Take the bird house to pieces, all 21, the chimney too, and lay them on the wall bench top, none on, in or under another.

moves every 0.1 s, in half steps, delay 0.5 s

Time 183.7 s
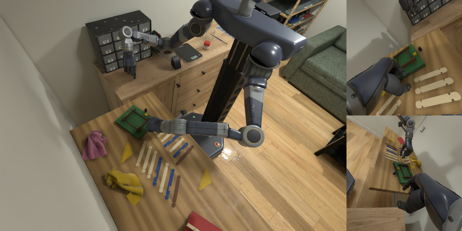C555 R452694459504599485522484404021t515522624i515572626m506543574r490540566l479539560e502681521 L486710375490599509583513446014t515474625i515433626m506457574r490459566l478461559e591660339

L495502504
hold
hold
hold
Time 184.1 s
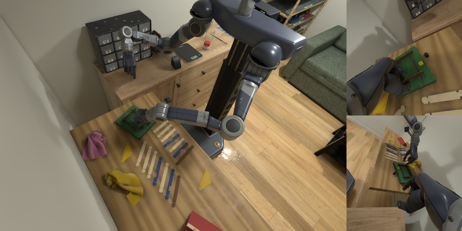C555 R452694459504599485522484404021t515522624i515572626m506543574r490540566l479539560e502681521 L472710384499600501585501448014t515474625i515433626m506457574r490459566l478461559e569651343

hold
hold
L505500498
hold
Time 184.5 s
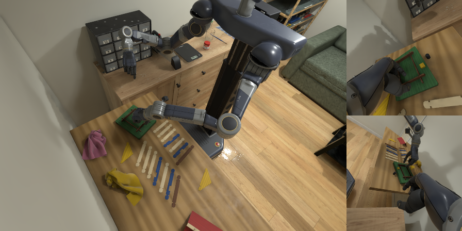C555 R452694459504599485522484404021t515522624i515572626m506543574r490540566l479539560e502681521 L471711385500600500586500448014t515474625i515433626m506457574r490459566l478461559e565651345

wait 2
L501506498t500495500i500507500
L501514498498500499500
L500518500t500495500i501507500
L502518501t500495500i501507500
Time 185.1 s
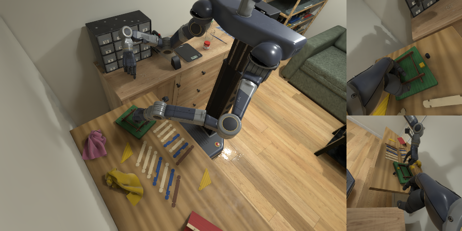C555 R452694459504599485522484404021t515522624i515572626m506543574r490540566l479539560e502681521 L471711385499600500586501448014t515474625i515433626m506457574r490459566l478461559e566651344

L503514499t500495500i501507500
L503510499t500495500i501507500
Lt500495500i501506499
Lt499495500i500504499
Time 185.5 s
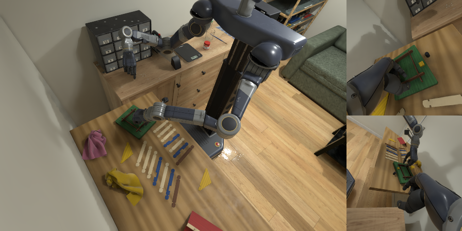C555 R452694459504599485522484404021t515522624i515572626m506543574r490540566l479539560e502681521 L471713385500600499585500448007t515470625i515439626m506457574r490459566l478461559e565652345

Li500502500
Lt500497499i500505499m500500499r500500499
Li501506498m500500498r500500498l501500498
Li501505498m500500497
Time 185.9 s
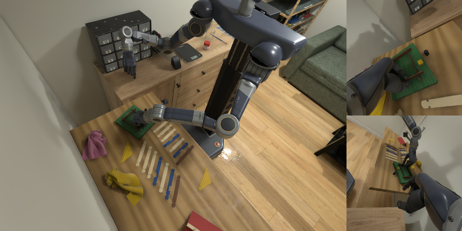C555 R452694459504599485522484404021t515522624i515572626m506543574r490540566l479539560e502681521 L471716384500600499586500448000t516464625i517446626m506457574r490459566l478461559e565654346

L503494499r500500498
L504490500
L504486500
L503482499
